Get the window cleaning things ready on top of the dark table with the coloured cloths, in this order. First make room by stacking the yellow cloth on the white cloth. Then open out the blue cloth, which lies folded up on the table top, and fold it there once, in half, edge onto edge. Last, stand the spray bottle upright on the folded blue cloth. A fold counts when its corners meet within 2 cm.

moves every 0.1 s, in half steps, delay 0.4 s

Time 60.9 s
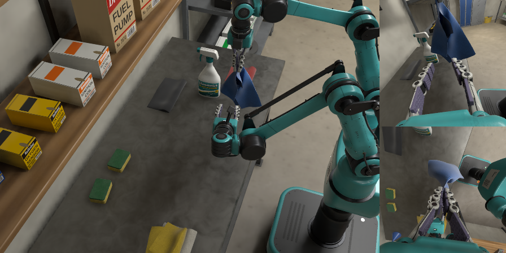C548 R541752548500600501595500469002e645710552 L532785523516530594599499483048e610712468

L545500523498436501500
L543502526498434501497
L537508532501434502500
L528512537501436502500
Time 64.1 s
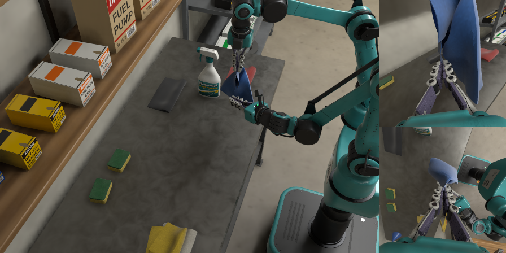C548 R541752548500600501595500469002e645710552 L539791542444531577580499559002e642703472

hold
hold
hold
hold
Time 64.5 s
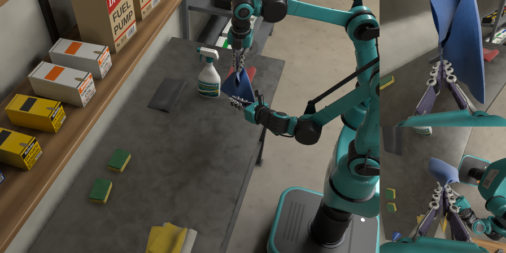C548 R541752548500600501595500469002e645710552 L539791542444531577580499559002e642703472

hold
hold
hold
hold
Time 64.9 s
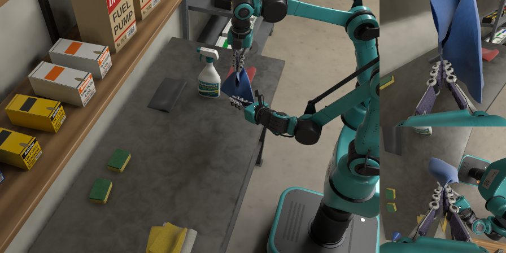C548 R541752548500600501595500469002e645710552 L539791542444531577580499559002e642703472

L503496501500500500514
L503496501500500500511
hold
hold
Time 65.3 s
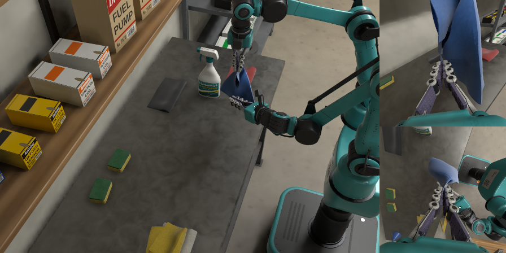C548 R541752548500600501595500469002e645710552 L539791542444531577580499559002e642703472

L501498502
L498500504
L496500505
L494500506
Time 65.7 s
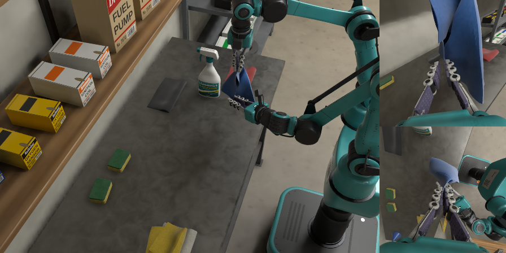C548 R541752548500600501595500469002e645710552 L539791542444531577580499559013e642703472

hold
L499498503
hold
hold
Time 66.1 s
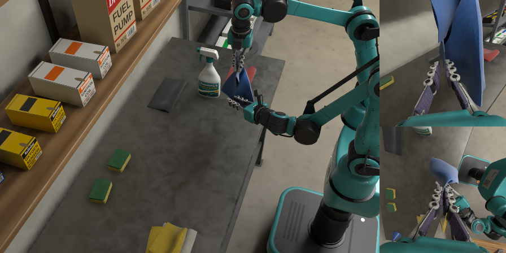C548 R541752548500600501595500469002e645710552 L538792543444531577580499559013e641703473

hold
hold
hold
hold
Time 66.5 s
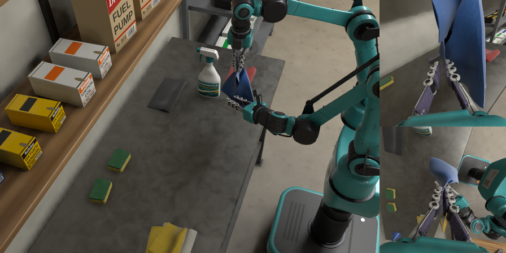C548 R541752548500600501595500469002e645710552 L538792543444531577580499559013e640703473

hold
hold
hold
hold
L503496501498500501487
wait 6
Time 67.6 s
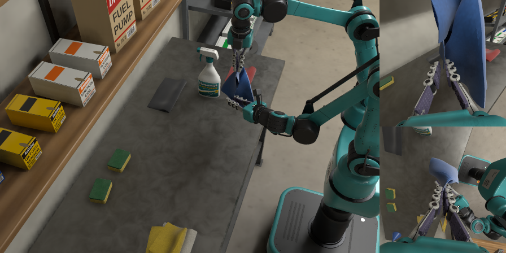C548 R541752548500600501595500469002e645710552 L538792543444531577580499559013e640703473

hold
hold
hold
hold
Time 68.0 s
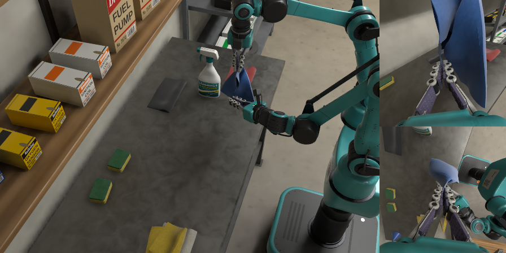C548 R541752548500600501595500469002e645710552 L538792543444531577580500559002e640703473

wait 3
R504498500500496500500 L502496499
R511502499500488500500 L496482489494508497500
R520508498501478502500 L492466474486518492500
R526510497501472502500 L486442455476528486500
R528510496500468500500 L486426443470536483500
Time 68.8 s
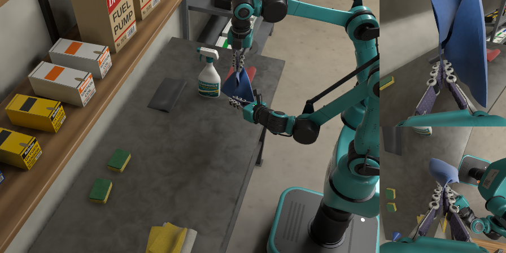C548 R541752548500600501595500470002e645710552 L537792543444531577580500559002e640703473

R526510497500468500500 L485420444468536484500
R524510498500468500500 L486422455469534486500
R522510499500468500500 L487424466471530489500
R522508499500466500500 L491424473473528492500
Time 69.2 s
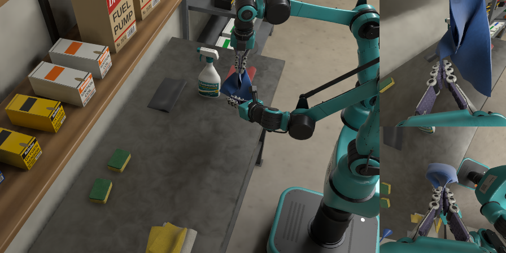C548 R545754547500600501599501485002e650708552 L535784537458545579588500547002e649702470

R521508500499466498500 L493428476473528492500
R521508500500468500514 L494432478473526492500
R522508502500468500510 L496440481475522493500
R524508502500468500526 L499446487476518495500
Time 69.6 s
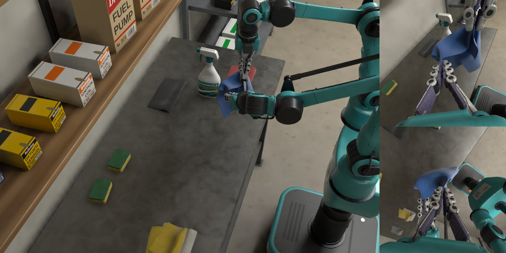C548 R548757547499600501600501505002e654707552 L533771529477562575596500529002e649702470

R524504505500468500500 L501456490477512497500
R520500507500468500532 L502464495477508497500
R515498514500468500500 L502472499477506497500
R515498522500468500500 L503476501480504497500
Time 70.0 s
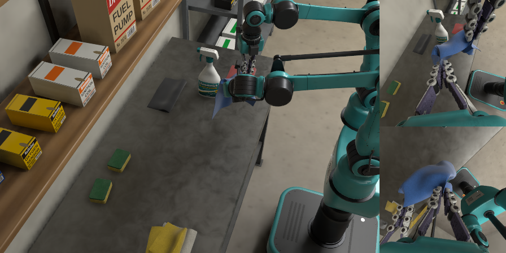C548 R551759547499600501597501524012e658705552 L531760526490574567599500515002e644703470

R515500531500462500500 L503480501478502498500
R518504540500450500500 L503480498476502498500
R525510557500434500500 L502482496463498496500
R532516572500420500505 L502484496450496494500
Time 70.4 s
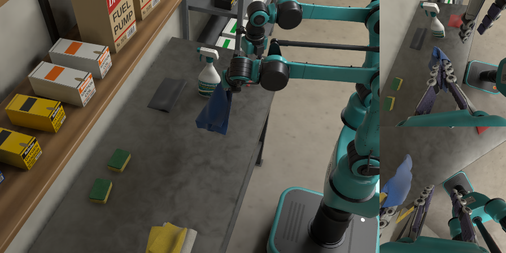C548 R554759549499600500590501543044e661705552 L531755525494583556599499511002e641703471

R532524576500412500500 L501486497440492492500
R529528571502410503500 L501484497438492492500
R517530550503414521497 L502484496446492494500
R510530529501418538500 L502486496458494494500
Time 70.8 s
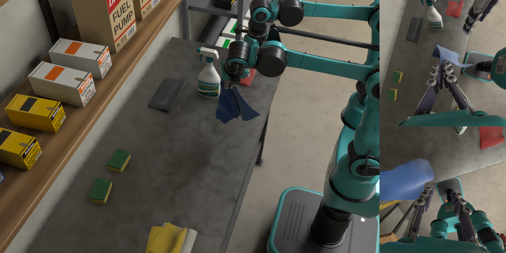C548 R557761558499600500569501573044e665704554 L531753524496592538599499512002e637703473

R505530509499422551500 L504490495476496498500
R501532497498424557500
R495538491496426558500 L503496498497500499500
R491540489495428556500
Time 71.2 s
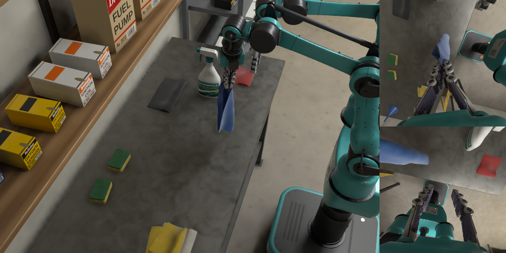C548 R560767568489599497522505597046e674703554 L531751524499600505599500516002e628706479

R489542488491430558500
R489542485483434560500
R491544484470440561500
R493542483458444560500
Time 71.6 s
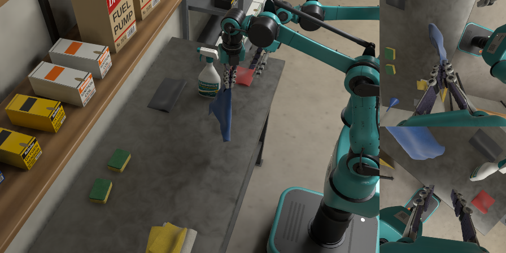C548 R560774567461590483474507596046e688703551 L531750523500600500599500517002e627706480

R491538484454450556500
R492534486454454553500
R496526489464464541500
R502518492475472528500
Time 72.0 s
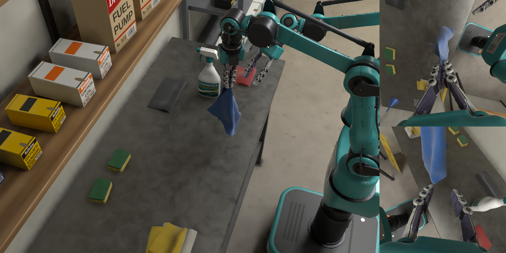C548 R558783564443567453439504579046e683702552 L531750523500600501599500517002e627706480

R503510494486484515500
hold
hold
hold
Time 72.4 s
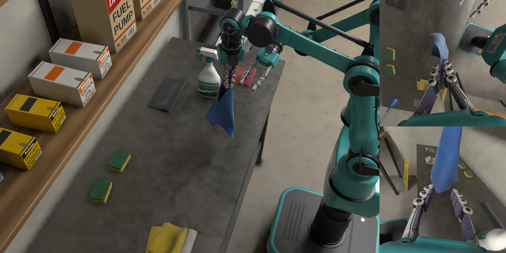C548 R556788562442537427422500562046e663705564 L531750524500600500599500517002e627706480

hold
hold
hold
R500496496 L501498497
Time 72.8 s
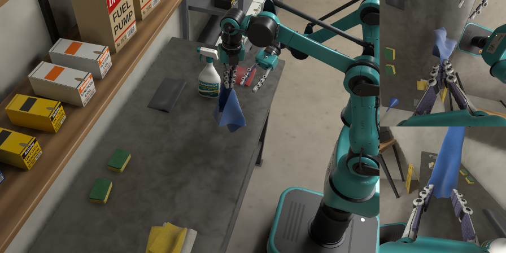C548 R556789562444533424420500560046e660706567 L531750523500600500599500517002e627706480

hold
L502498496
hold
hold
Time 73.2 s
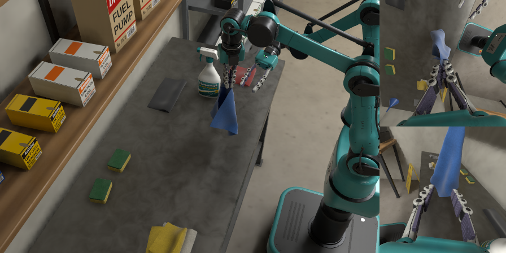C548 R556789562444534424420500560046e660706567 L531750523500600500599500517002e627706480

hold
hold
hold
hold
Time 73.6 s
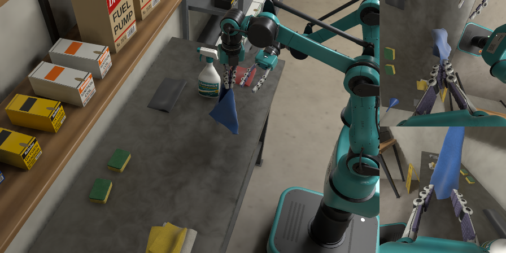C548 R556789562444534424420500560046e660706566 L531750523500600500599500517002e627706480

hold
hold
hold
hold
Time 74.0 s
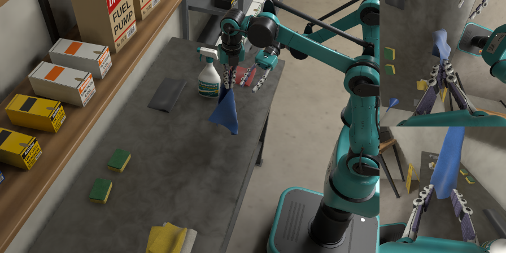C548 R556789562444534424420500560046e660706566 L531750523500600500599500517002e627706480

hold
hold
hold
hold
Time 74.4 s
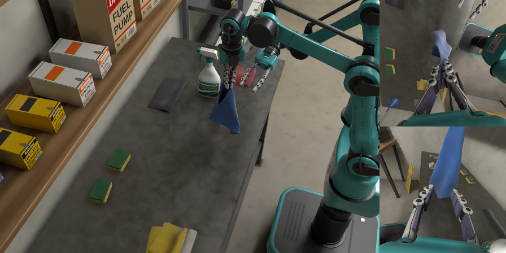C548 R556789562444534424420500560046e660706566 L531750523500600500599500517002e627706480

hold
hold
hold
hold
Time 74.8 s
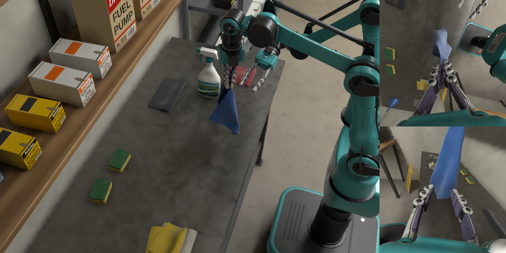C548 R556789562444534424420500560046e660706566 L531750523500600500599500517002e627706480

hold
hold
hold
hold
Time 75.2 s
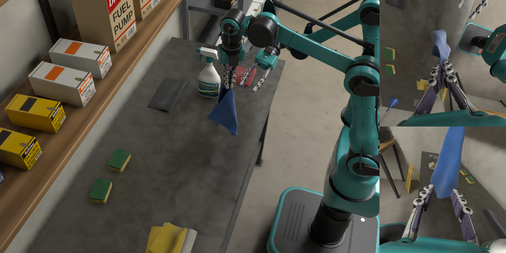C548 R556789562444534424420500560046e660706566 L531750523500600500599500517002e627706480

hold
hold
hold
hold
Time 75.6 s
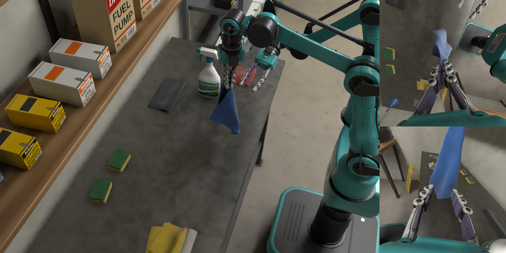C548 R556789562444534424420500560046e660706566 L531750523500600500599500517002e627706480

hold
hold
hold
hold
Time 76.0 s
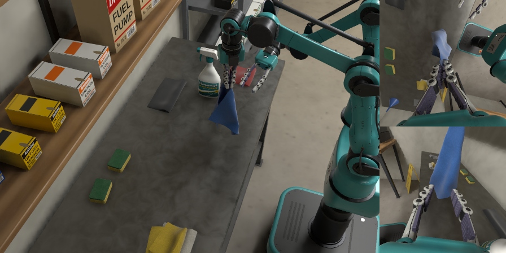C548 R556789562444534424420500560046e660706566 L531750523500600500599500517002e627706480

hold
hold
hold
hold
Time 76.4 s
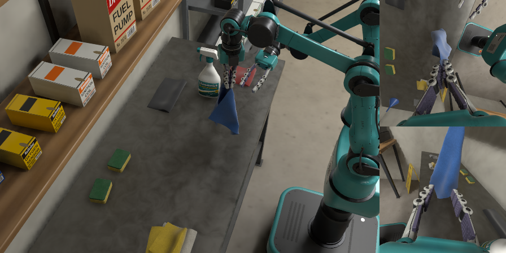C548 R556789562444534424420500560046e660706566 L531750523500600500599500517002e627706480

R504498495 L502496499500484500500
R506500494500502500500 L500496500500466500500
R509500492500504500500 L500496500500444500500
R509500492500506500500 L498498501500428500500
R509500492500506500500 L498498501500418500500
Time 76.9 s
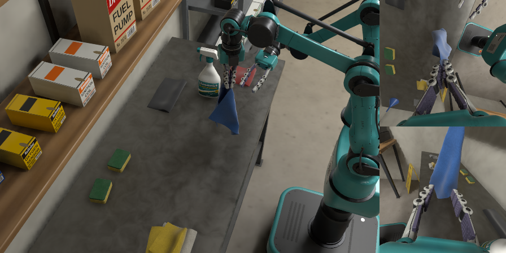C548 R556789562444534424420500560046e660706566 L531750523500600500598500518002e627706480

R509502492500506500503 L497498499500414500500
R508502491 L497498499500412500500
R508500491500504500500 L497496499500412500500
R508500491500504500497 L498496501500412500500
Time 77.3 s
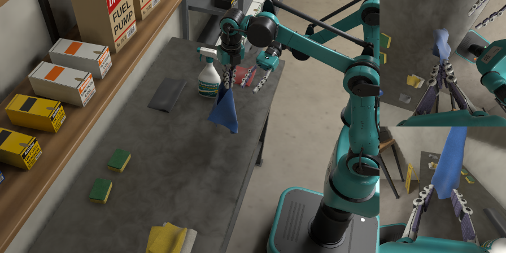C548 R557789561442534426421500562046e662705565 L531750523500600500586500550002e626706480

R511500491500506500500 L498496501500412500500
R513502490500506500500 L498496501501412502500
R513502490501506502500 L498496501501414502500
R514502488501508502500 L497496499500414500500
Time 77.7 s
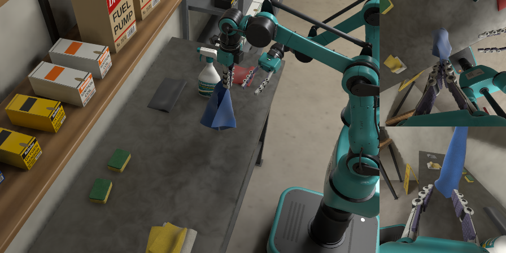C548 R558790559440533427423500564049e663705564 L530750524500600500549500587002e625707481

R514502488500508500500 L497498499500412500500
R514502488500508500500 L496498500500412500500
R514502488500508500503 L496498500500412500500
R514502488500508500500 L497496502500412500500
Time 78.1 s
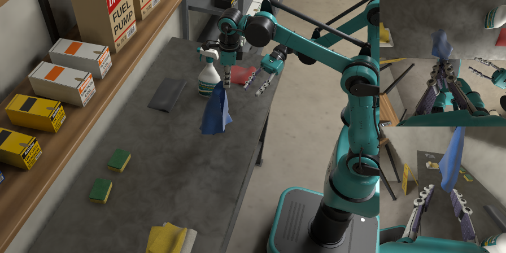C548 R560791558437533430425500567045e665704563 L529750524499600500498500600002e624707481

R515502489500508500497 L498496501500412500500
R515500489500508500500 L498496501500414500500
R515500489500506500500 L497498499500414500500
R510500490500506500500 L497498499501412502500
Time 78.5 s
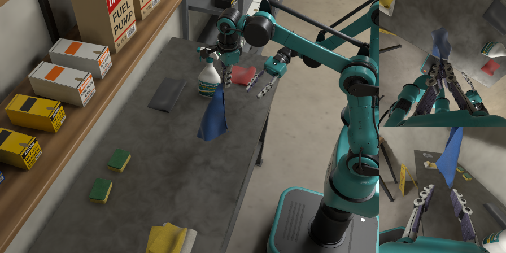C548 R562792556434533433429500570048e668704560 L528750524500600500447500585002e623707482

R507500492 L498498501501412502500
R508500493500504500500 L498498501500412500500
R509500495 L498496501500412500500
R509500495500504500500 L498496501500412500500
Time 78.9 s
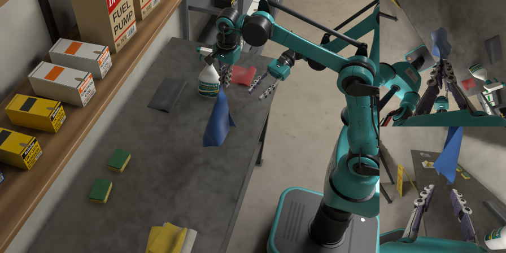C548 R564792554431533436432500573042e671703559 L527750525500600500411500546002e622708482

R506500494 L497496499500414500500
R506500494500504500500 L497498499500416500500
R506500494 L497498499500422500500
R506498494500504500500 L498498501500438500500
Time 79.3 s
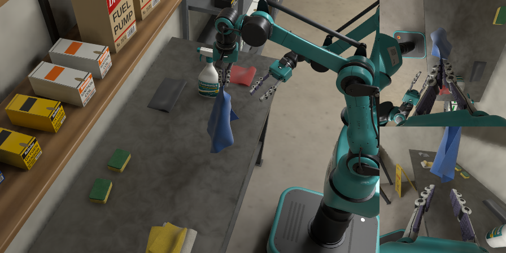C548 R565793553429533437434500575042e672703558 L526750525500600500400500494002e622708482

R506498494 L500496500500458500500
L502496499500478500500
R503498498
hold
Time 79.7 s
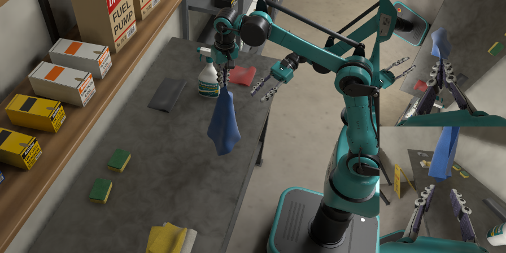C548 R566793552428533439435500576042e673703557 L525750525500600500415500447002e621708483

hold
hold
hold
hold
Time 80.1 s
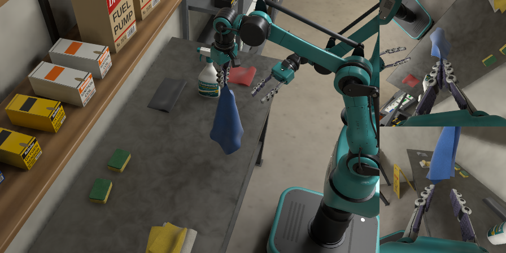C548 R566793551428533440436500577042e674703557 L525750525500600500423500436002e620708483

R504496500
hold
hold
hold
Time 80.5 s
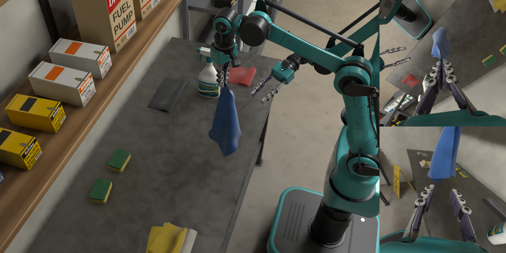C548 R566794552428533440436500577042e674703557 L525750525500600500423500436002e620708483

hold
hold
hold
hold
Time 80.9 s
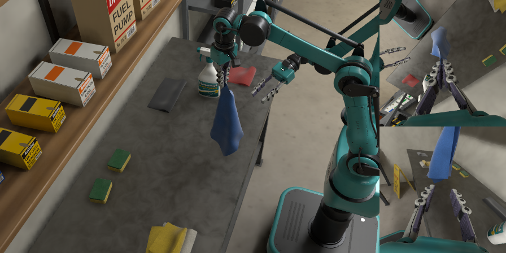C548 R567793552428533440436500577042e674703557 L525750525500600500423500436002e620708483

hold
hold
hold
hold
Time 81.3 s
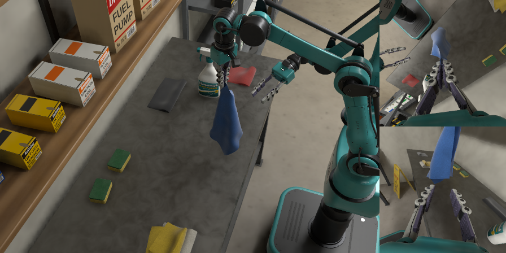C548 R567793552428533440436500577042e674703557 L525750525500600500423500436002e620708483

hold
hold
hold
hold
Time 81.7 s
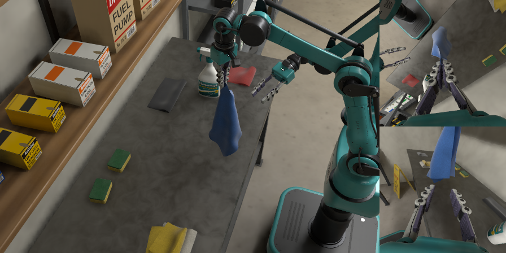C548 R567793552428533440436500577042e674703557 L525750525500600500423500436002e620708483

hold
hold
hold
hold
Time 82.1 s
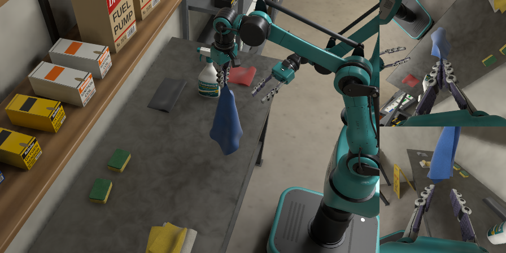C548 R567793552428533440436500577042e674703557 L525750525500600500423500436002e620708483

hold
hold
R483498494502498499503
R462498489503496498497
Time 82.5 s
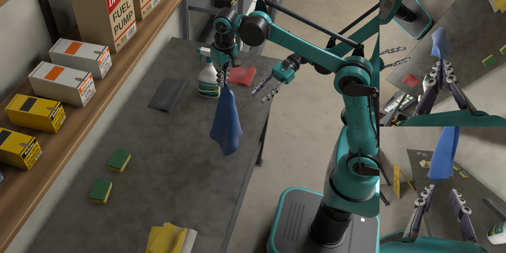C548 R567793552428533440436500577042e674703557 L525750525500600500423500436002e620708483

R437496483503494498500
R423496477504492495495
R418498473504490495500
R420500472504490495490
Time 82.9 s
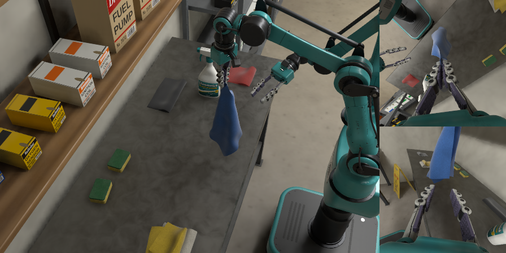C548 R564794551428534439435500576042e672703557 L525750525500600500423500436002e621708483

R431502472
R447506472502496499492
R460508470
R467510470
